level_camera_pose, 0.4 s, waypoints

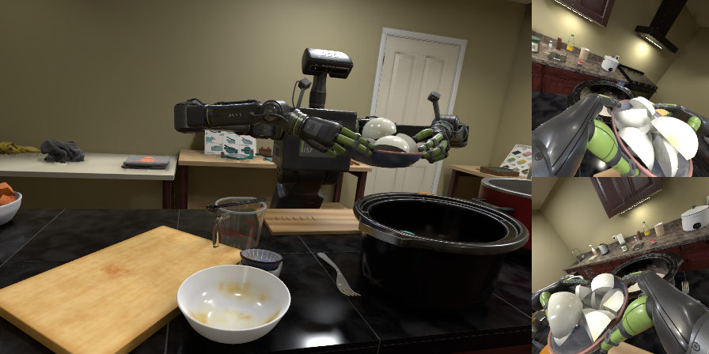R 231 88 808, 86 45 24, 29 -6 -95, 96, tips 16 -14 122, 23 111 122, 7 106 125, -10 40 66, -21 39 59. L 386 86 844, -88 44 -19, -18 6 98, 96, tips 14 16 121, 24 -104 124, 6 -106 125, -9 -40 66, -21 -39 60. Base. Camera 325, 2 22 98, 100 -8 0
R558522452586545524529494405096t500500500i500500500m500500500r500500500l500500500 L596521461412544481482506598096t500500500i500500500m500500500r500500500l500500500 B500500500

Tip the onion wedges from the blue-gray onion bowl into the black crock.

R559521453587544524529494404092t513527505i499489504m503488501r500500499 L594521461411543483485506599089t505491503i498507501m505527501 B505500499
